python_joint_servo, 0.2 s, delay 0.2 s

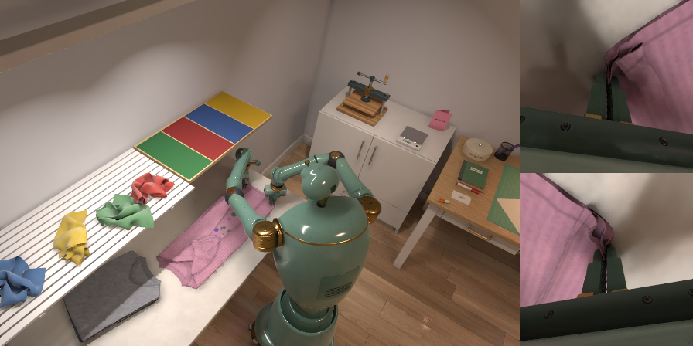R joints 111 6 -110 92 117 -78 116, 488 36 796, 2 7 -100, -18 -98 -8, 4. L joints 89 12 -66 48 106 -120 -27, 660 147 796, -6 1 -100, -98 18 6, 4. Torso joints 197. Base. Camera -669 651 2302, 65 -29 -70, -34 -94 8
right.servo_j([1.939, 0.104, -1.920, 1.598, 2.050, -1.366, 2.030])
right.gripper.move(0.004)
left.servo_j([1.547, 0.201, -1.152, 0.844, 1.857, -2.090, -0.473])
left.gripper.move(0.004)
torso.move(0.197)
base.move(0.000, 0.000, 0.000)

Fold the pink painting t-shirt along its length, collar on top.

right.servo_j([1.960, 0.080, -1.926, 1.594, 2.066, -1.397, 2.032])
right.gripper.move(0.002)
left.servo_j([1.537, 0.242, -1.146, 0.930, 1.854, -2.084, -0.466])
left.gripper.move(0.003)
